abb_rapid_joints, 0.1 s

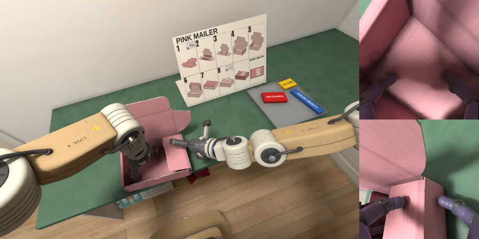R joints 56 39 -104 104 7 -33 -143, 448 -91 62, 62 52 -58, -4 -72 -69, 51, tips 0 -30 131, 0 38 139. L joints 80 -14 -118 48 -65 6 -75, 419 46 19, 4 3 -100, 62 -78 0, 76, tips 0 47 146, 0 -46 147. Torso joints 554. Base. Camera 179 -48 610, 55 -12 -83, -31 -95 -7
T_ROB_R: MoveAbsJ [55.9,38.6,-103.6,103.8,6.9,-33.2,-142.7], vmax, fine, tool0;
T_ROB_R: g_MoveTo 50.9;
T_ROB_R: Set_thumb [0.0,-29.9,130.7];
T_ROB_R: Set_index [0.0,37.6,138.6];
T_ROB_L: MoveAbsJ [80.4,-14.1,-117.6,48.5,-65.0,5.9,-74.5], vmax, fine, tool0;
T_ROB_L: g_MoveTo 76.0;
T_ROB_L: Set_thumb [0.0,46.9,146.1];
T_ROB_L: Set_index [0.0,-45.6,146.7];
Set_torso [554.0];
Set_base [0.0,0.0,0.0];

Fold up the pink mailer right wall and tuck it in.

T_ROB_R: MoveAbsJ [60.1,32.5,-104.1,106.0,-3.8,-50.5,-140.1], vmax, fine, tool0;
T_ROB_R: g_MoveTo 45.6;
T_ROB_R: Set_thumb [0.0,-35.3,138.9];
T_ROB_R: Set_index [0.0,27.7,131.9];
T_ROB_L: MoveAbsJ [79.9,-13.0,-117.1,50.3,-63.6,4.2,-73.8], vmax, fine, tool0;
T_ROB_L: g_MoveTo 61.0;
T_ROB_L: Set_thumb [0.0,47.3,145.5];
T_ROB_L: Set_index [0.0,-38.8,147.0];
Set_torso [552.9];
